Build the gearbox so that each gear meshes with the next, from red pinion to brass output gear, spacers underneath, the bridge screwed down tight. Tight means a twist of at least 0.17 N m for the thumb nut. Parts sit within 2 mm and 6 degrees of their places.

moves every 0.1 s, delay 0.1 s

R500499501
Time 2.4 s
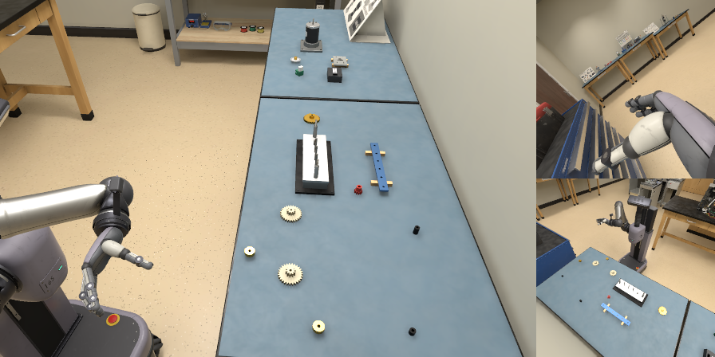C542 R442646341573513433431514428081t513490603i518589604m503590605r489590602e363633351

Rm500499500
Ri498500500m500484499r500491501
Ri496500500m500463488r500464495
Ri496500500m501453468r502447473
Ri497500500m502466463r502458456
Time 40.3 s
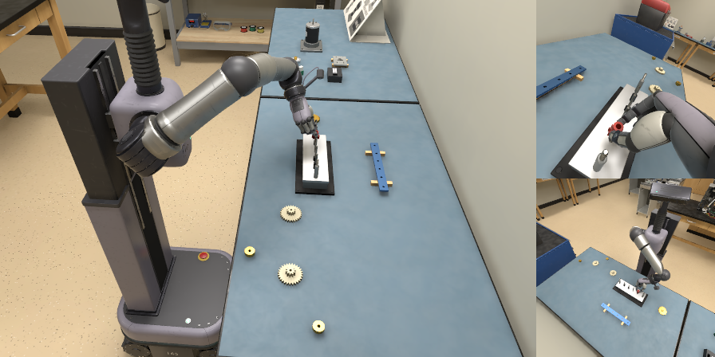C542 R536676492547588499491503400004t513526605i513549606m506537556r492535550e484612455

R499504501497500500500e503507503
R499504501e505508501
R499505500499500500500e505507500
R500505500
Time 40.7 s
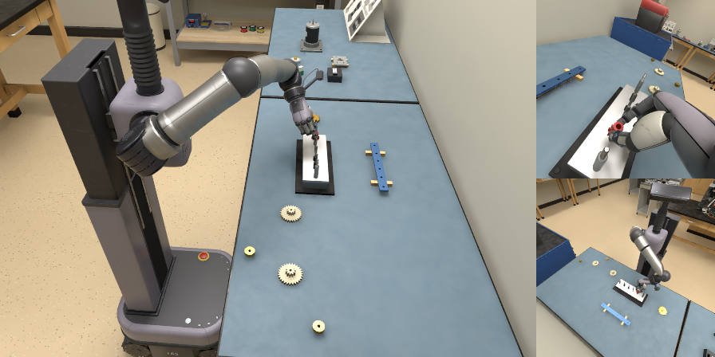C542 R536677492547588496491500400004t513526605i513549606m506537556r492535550e485613456

R500506500
R499505500
R499503500
hold
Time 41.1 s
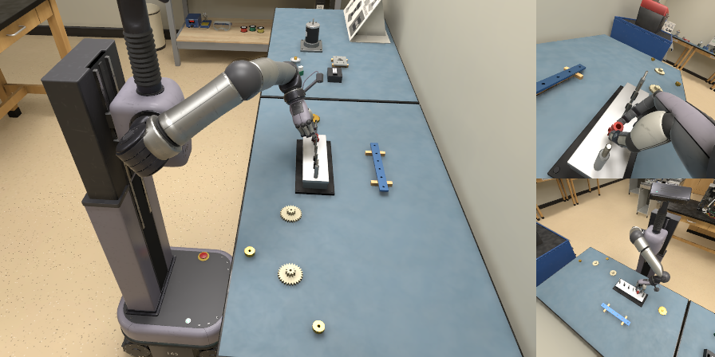C542 R536679492547588496491500400004t513526605i513549606m506537556r492535550e486615456

hold
hold
R500503500t500514495i502487495
R500506500t502523491i504478490r500500499
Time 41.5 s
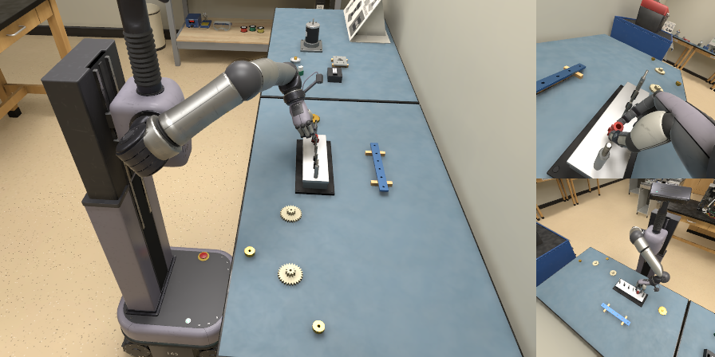C542 R536679492547588496491500400004t513526605i513549606m506537556r492535550e486615456

R500508500t503528487i506473486m500500499r500501498
R499508500m500500498
R499508500m500500498r500501498
R499508500i506473485m500501498
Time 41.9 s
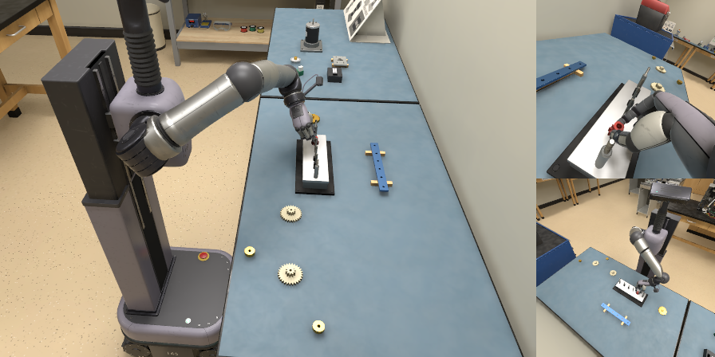C542 R536681492547588496491500400002t512528604i513548606m506537555r492536549e486616457

R499508500
R499509500
R500509500
R500508500
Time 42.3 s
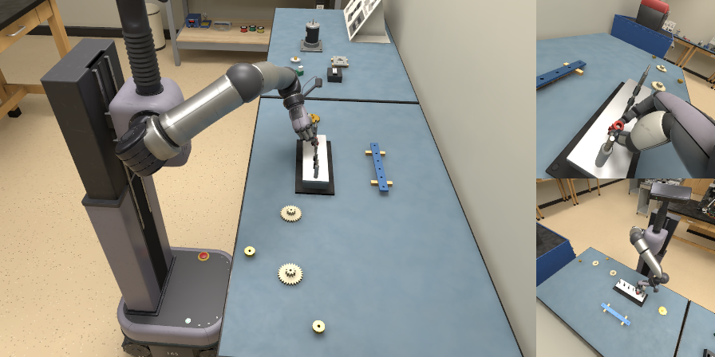C542 R536683492548588495491500400003t513527604i513547605m506538553r492536547e487617457

R500504500
R500500500500500501500
R500497500
R500495500
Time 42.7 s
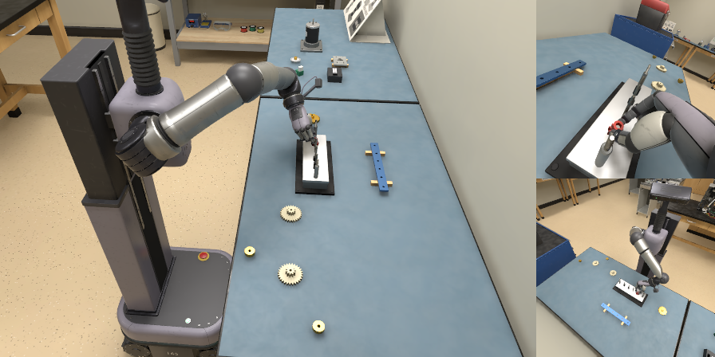C542 R536683492548588495491500400003t514527604i513547605m506538553r492536547e487617457

hold
hold
R499497500
R499497500
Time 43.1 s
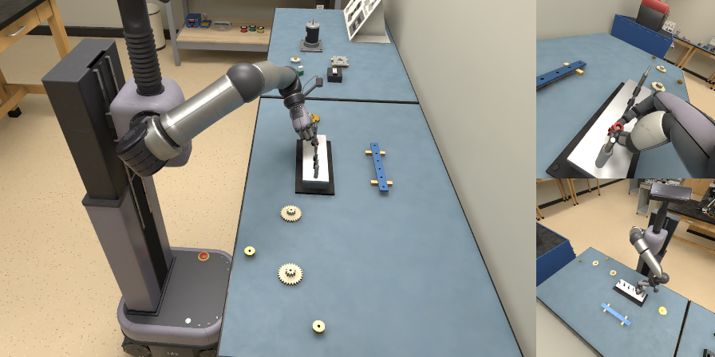C542 R536682492547588495491499400003t512527604i513547605m506538553r492536547e487616457

Rt504529487i505474487m500500499
hold
Rt502515495i503486494
R499499500t500499500i500499499m500500501
Rt500498500i499501499m500500501
Rt500497500i499502500
Rt500497500i499503500
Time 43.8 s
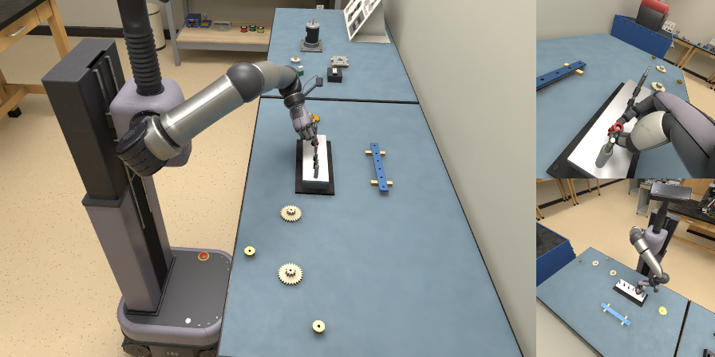C542 R536682492548588495491499400006t512525604i514549606m506538553r492536547e487616457

Rt500495500i499507500m500500502r500499502
Rt500497500m500499505r500499504
Rt501499500i500504500m500499503r500498505
R499499500m500498504r500499505
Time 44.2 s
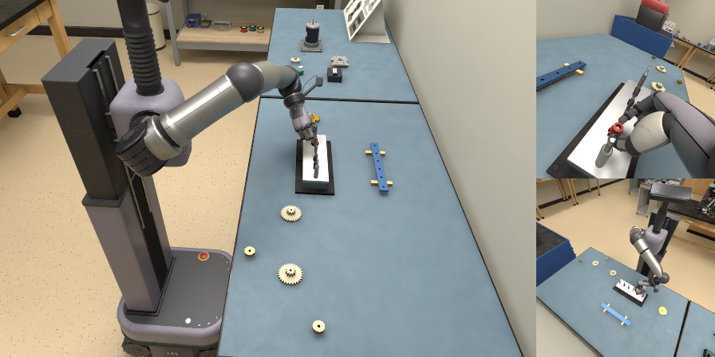C542 R536682492548588495491499400013t512521604i513555605m506538556r492535549e487616457

R495493500m499499504r500499504
R491485500m499500504
R487479496m500500502
R483478490500501500500t500496500i500504500m500500502r500500501
